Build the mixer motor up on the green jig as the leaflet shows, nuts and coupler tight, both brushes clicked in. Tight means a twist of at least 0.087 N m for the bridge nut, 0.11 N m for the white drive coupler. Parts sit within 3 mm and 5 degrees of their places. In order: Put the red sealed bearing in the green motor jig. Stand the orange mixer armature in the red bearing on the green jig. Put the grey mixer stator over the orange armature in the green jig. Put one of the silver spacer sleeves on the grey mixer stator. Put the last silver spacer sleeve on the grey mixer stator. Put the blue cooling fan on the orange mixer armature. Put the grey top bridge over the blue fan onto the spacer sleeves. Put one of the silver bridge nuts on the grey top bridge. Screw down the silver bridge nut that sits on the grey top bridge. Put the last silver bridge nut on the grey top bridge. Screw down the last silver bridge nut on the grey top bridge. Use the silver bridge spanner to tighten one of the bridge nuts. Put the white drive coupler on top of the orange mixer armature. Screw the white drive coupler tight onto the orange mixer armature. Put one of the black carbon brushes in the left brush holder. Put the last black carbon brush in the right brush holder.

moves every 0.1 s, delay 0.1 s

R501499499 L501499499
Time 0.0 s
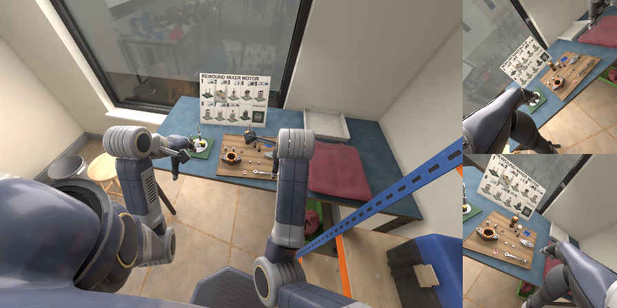C551 R538619338500600500536500593096t515488623i521606624m504606625r487607622l472604602e525620257 L461617336500600500465500406096t515512623i521394624m504394625r487393622l472396602e448632277

B502502501
B508506502
R500500499 L500500499 B517511503
B525516505
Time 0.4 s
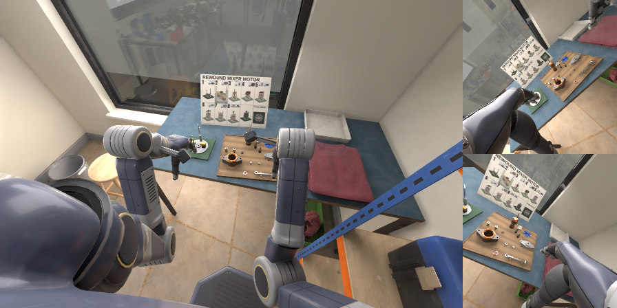C550 R538618339500600500535500593096t515488623i521606624m504606625r487607622l472604602e525620258 L461616337500600500465500406096t515512623i521394624m504394625r487393622l472396602e448632278

B532521508
B538526509
B544530510
B548533511
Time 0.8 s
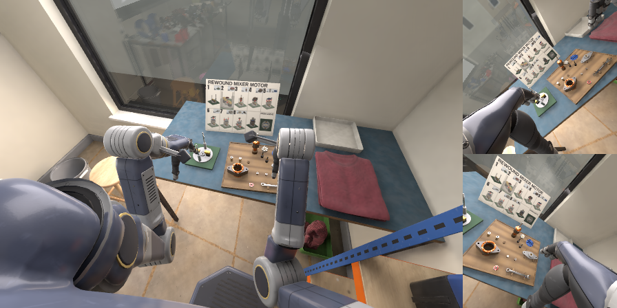C550 R538619338500600500536500593096t515488623i521606624m504606625r487607622l472604602e525620255 L461617337500600500465500406096t515512623i521394624m504394625r487393622l472396602e448632274

B551535512
B554537513
B555538513
B555537513
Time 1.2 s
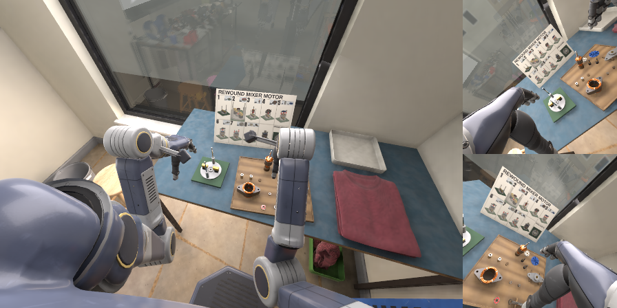C551 R539619338500600500536500593096t515488623i521606624m504606625r487607622l472604602e526620254 L461617337500600500465500406096t515512623i521394624m504394625r487393622l472396602e449632274

B553536513
B551534512
B547532511
B542529510
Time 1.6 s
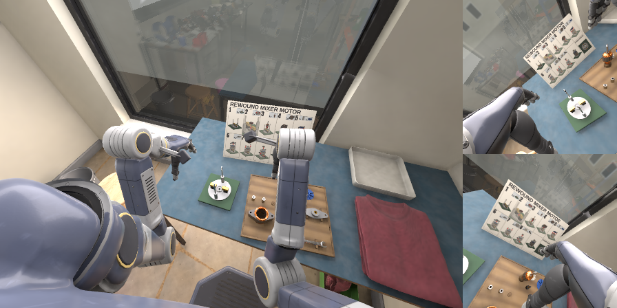C551 R539619338500600500536500593096t515488623i521606624m504606625r487607622l472604602e526620253 L461617336500600500465500406096t515512623i521394624m504394625r487393622l472396602e449632273

B536525508
B530520507
R501499497 B522515505
B514509503
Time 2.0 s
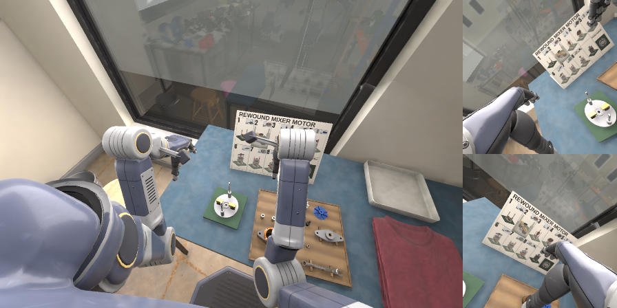C551 R539619337500600500535500593096t515488623i521606624m504606625r487607622l472604602e526620254 L461617336500600500465500406096t515512623i521394624m504394625r487393622l472396602e449632274

B507504502
hold
hold
hold
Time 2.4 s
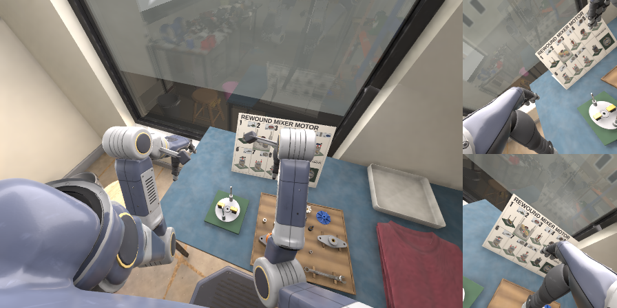C551 R539619337500600500536500593096t515488623i521606624m504606625r487607622l472604602e525620257 L461617336500600500465500406096t515512623i521394624m504394625r487393622l472396602e448632276

hold
hold
hold
hold
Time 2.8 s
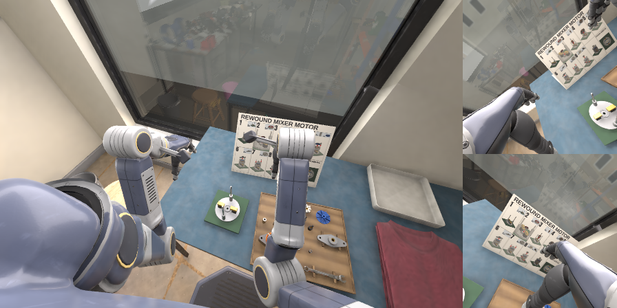C551 R538619338500600500536500593096t515488623i521606624m504606625r487607622l472604602e525620257 L461617336500600500465500406096t515512623i521394624m504394625r487393622l472396602e448632276

hold
hold
Ri498500500m500487500r500495501
Ri496500500m500461491r500472499l501485506
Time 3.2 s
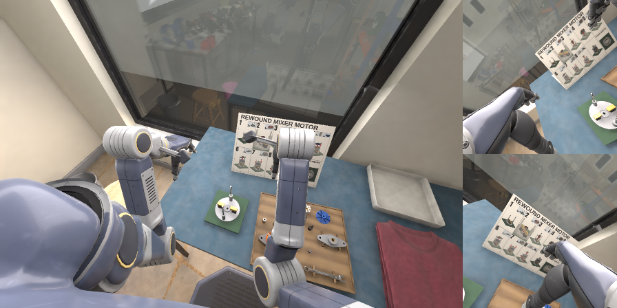C551 R538619338500600500536500593096t515488623i521606624m504606625r487607622l472604602e525620257 L461617336500600500465500406096t515512623i521394624m504394625r487393622l472396602e448632277

Ri495500500m501443468r501440477l505454502
Rm502452453r502440452l507436478
Ri498500500m502476459r504464447l506451454
Rm501494478r502491466l504479458
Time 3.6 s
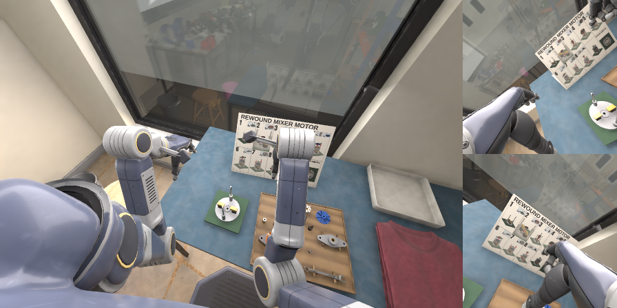C551 R538619338500600500536500593072t515488623i516604624m505546588r490542589l477547596e525620257 L461617336500600500465500406096t515512623i521394624m504394625r487393622l472396602e448632277

Rl501499476
Rr500501497
R502502496500499500500t500506501i499494501m500500499r500500498l501501497 L500501499500501500500t500494501i500506501m500507500r500507500l500505503
R504507489500495500500t500512501i499489501r500500499 L500504498501504500500t500489501i500512501m500512500r500512500l500509505
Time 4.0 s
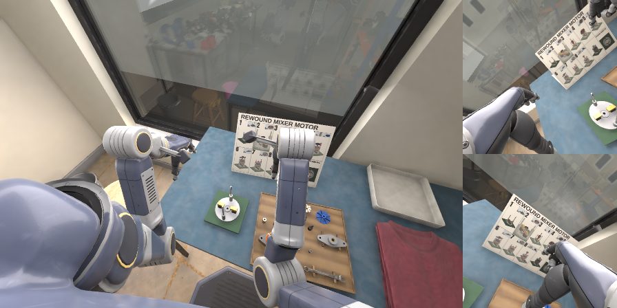C551 R538619338500600500535500594072t515488623i516605624m506544575r490540567l478539561e525620257 L461617336500600500464500407096t515512623i521394624m504394625r487393622l472396602e448632277

R505512480500491500500t500512501i500488501 L500508496502508499500t500489501i500513501m500512500r500512500
R506518472500489500500t500511498i500487494 L500511495502511499500t500487500i500512500m500512500r500512500l501510504
R507522467500486500500t500511493i500487488 L500513496502513499500t500488500i500511500m500512500r500512500l501510503
R508525463500483501500t500513485i501487483 L500516495503515499500t500488500i500511500m500512500r500512500l501509502
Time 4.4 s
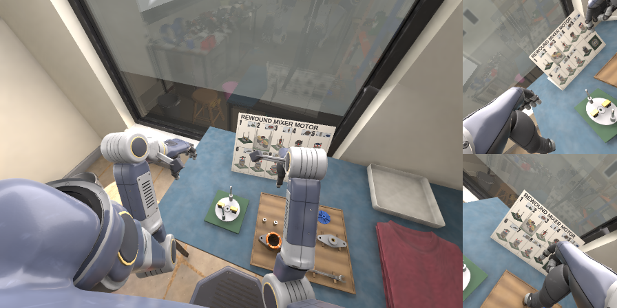C551 R540626329500600500521500598048t515503624i515588623m506544574r490540566l479539560e529626249 L461621336502600502452502412073t515497624i521410626m504409625r488409622l472407608e449633272

R509527461500482501500t500511485i501490488 L500519494503516498500t500487500i500511500m500512500r500512500l500513501
R510529460500482500500t501511489i501490494 L500520494503517498500t500489500i500512500m500512500r500512500l500512500
R510529460500482500500t500505497i499501500 L500519494503517498500t500490500i500512500m500512500r500512500l500511500
R510529460500482501500t501507497i501496498m500500498r500500498l500500498 L499519495503516498500t500491500i500513500m500512500r500512500l500511500
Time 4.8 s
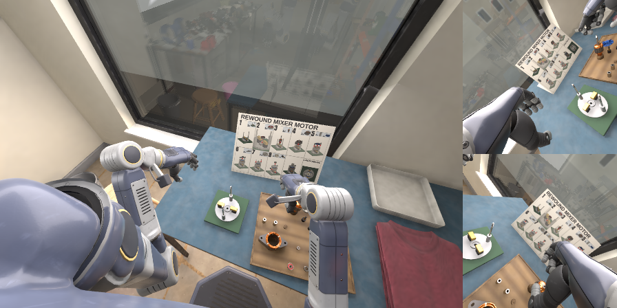C551 R544638312500600500494500600026t516517608i516574608m506544574r490540566l479539560e544633228 L460630334505600505432508428043t515483624i521425626m504424625r488424622l473423609e451634264

R509530460500482501500t501504499i501496500m500499500r501500500l500500499 L499519496502517497500t500491500i500506500m500505500r500505500l500505500
R508530459500482500500i501495499r500500501 L499519496502517497500t500492500i500505500m500505500r500505500l500504500
R507530459499482500500t500502500m500500501r500500501l500500501 L498518495502517498500t500496500m500503500r500503500l500503500
R508531461499482500500i500499500e532475453 L498519495502517498500t500500499m500501500
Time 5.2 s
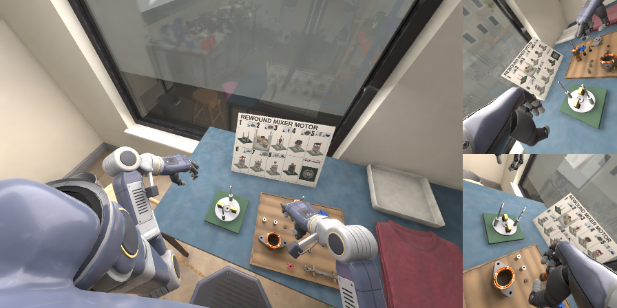C551 R547651294500600500466500594020t517522607i517571608m506543574r490540566l479539559e561630202 L460638333511599507416513448024t515473625i521434626m504433625r488433622l473430609e453634261

R508531463500482501500e530472459 L498519496501516497500t500493498i500505499m500503499
R508530465500484501500t500503498i501494498m500500499r500500499l500500499 L498517496501515497500t500499500i500502500m500501500
R508528468500485500500t501500500i499500500m500499500r500500499l501500500 L498515497501514498500t500493499i500504499m500502499
R506525472500487500500i500501500m500500501r499500500 L499513497501512498500t501490497i500505498m500503499
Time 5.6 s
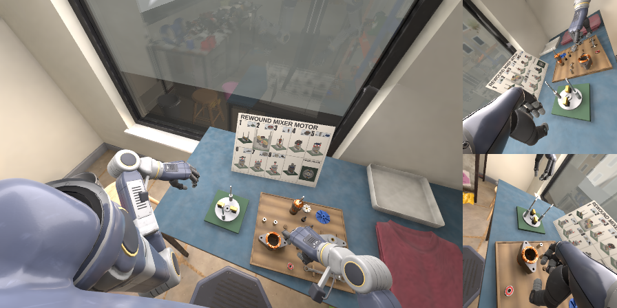C550 R551665278500600500443500582016t517525606i518567607m506544574r490540566l478539559e574619183 L460647331517598505406518470018t515470624i521438625m504436625r488435622l472433609e452634262

R504522479500489500500t500499501m500500501r500500501 L499511497500510498500t500501501i500498500m500500501
R502519486500492500500 L499509497500508498500m500499501
R500516492500495500500 L500507498500506499500
R499512496 L500505499501504500500
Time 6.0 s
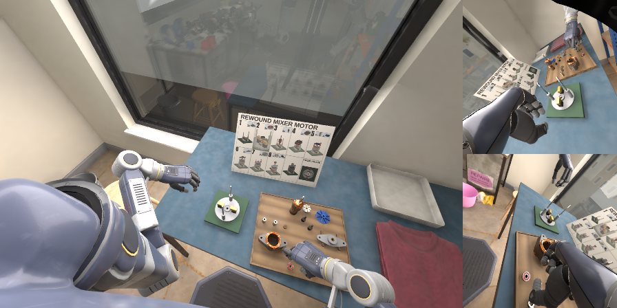C550 R553675270500600500431500573018t517524607i517570607m506543575r490540566l479539560e579612178 L459651330520598503403521484017t515469624i521437625m504436626r488435622l472433609e451634264

R500508499 L500503499501503500500
hold
hold
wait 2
R499499499 L499499498
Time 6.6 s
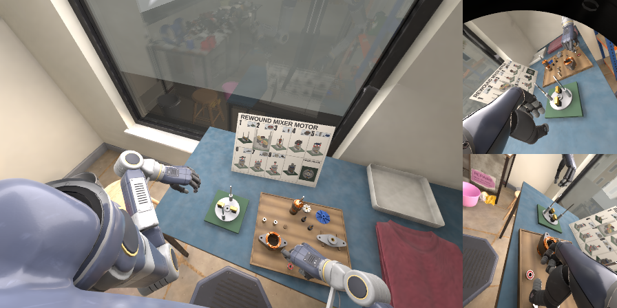C550 R553678270500600500431500572018t517524607i517570607m506543575r490540567l479539560e580612178 L460653330520598503403521488019t515470625i521436625m504435626r488435622l472433609e451634265

hold
hold
hold
R500502499
R500504499
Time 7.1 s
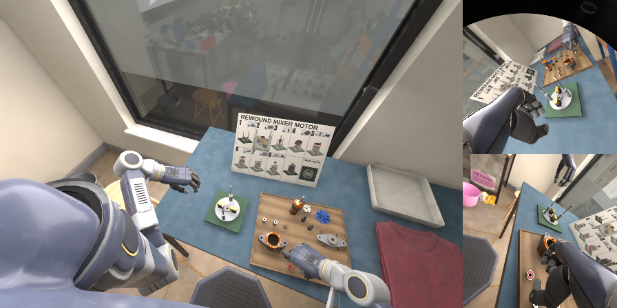C550 R553677270500600500431500572018t517524607i517570607m506543575r490540567l479539560e579612178 L459653330520598503403521488019t515470625i521436625m504435626r488435622l472433609e451634265

R499505499
R499505499
R499505500
R499505500
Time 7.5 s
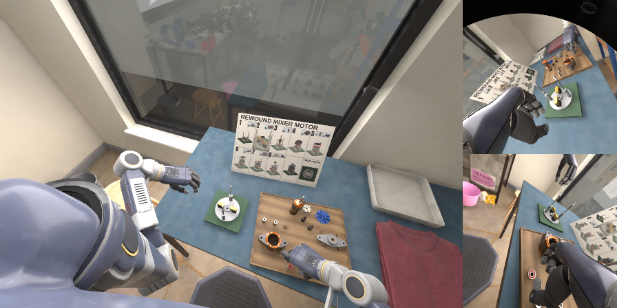C551 R552680270500600500431500572018t517524607i517570607m506543575r490540567l479539560e579612178 L459653330520598503403521488019t515470625i521436625m504435626r488435622l472433609e451634265

R500506499
R500505499
R499505499
R499506499
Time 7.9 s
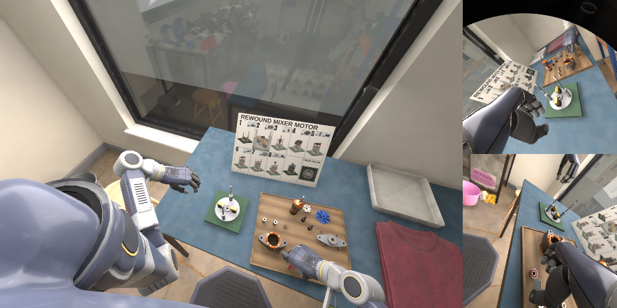C551 R552682270500600500431500572018t517524607i517570607m506543575r490540567l479539560e579613179 L459653330520598503403521488019t515470625i521436625m504435626r488435622l472433609e451634265

R500506500
R500505500
R500505499
R499505499
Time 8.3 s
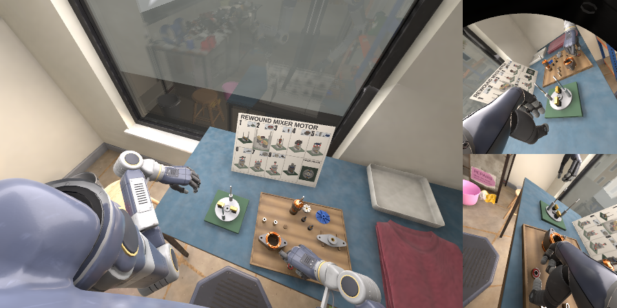C551 R552685270500600500431500572018t517524607i517570607m506543575r490540567l479539560e579614180 L459653330520598503403521488019t515470625i521436625m504435626r488435622l472433609e451634265

R499505499
R500505499
R500505499
R500505499
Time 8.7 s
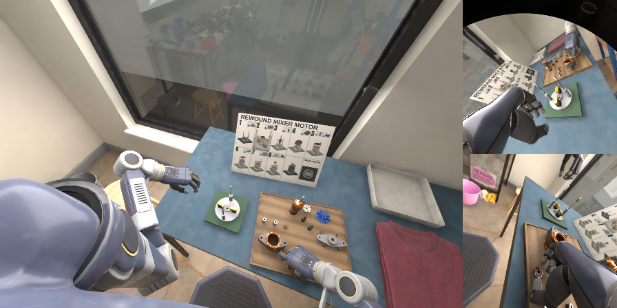C550 R552688270500600500431500572018t517524607i517570607m506543575r490540567l479539560e579614180 L459653330520598503403521488019t515470625i521436625m504435626r488435622l472433609e451634265

R500505499
R500504499
R499502499
hold
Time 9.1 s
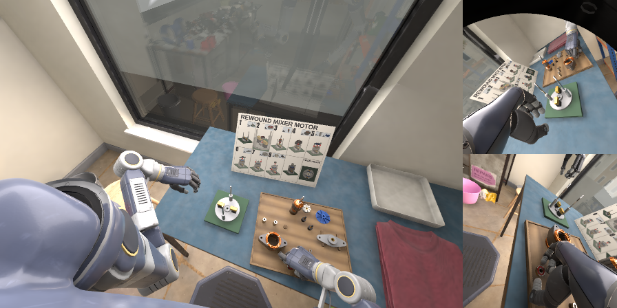C551 R552690270500600500431500572018t517524607i517570607m506543575r490540567l479539560e578615180 L459653330520598503403521488019t515470625i521436625m504435626r488435622l472433609e451634265

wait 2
R500500500
R500501500500500501500
R500501500
R500500499
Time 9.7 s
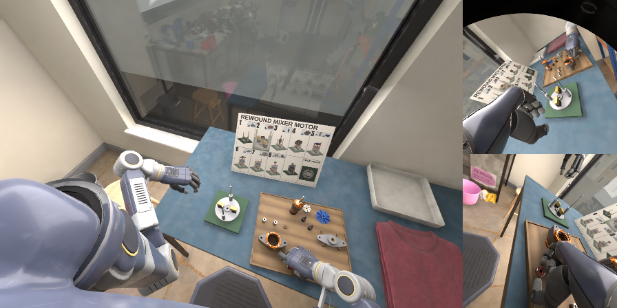C550 R552690270499600500431500572018t516524607i517570607m506543575r490540567l479539560e579615181 L459653330520598503403521488019t515470625i521436625m504435626r488435622l472433609e451634265

Rt501499499
hold
Rt501499500
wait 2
Rt501501501i500498500
Rt501504500i500495500
hold
R500500500t500504500i500495500
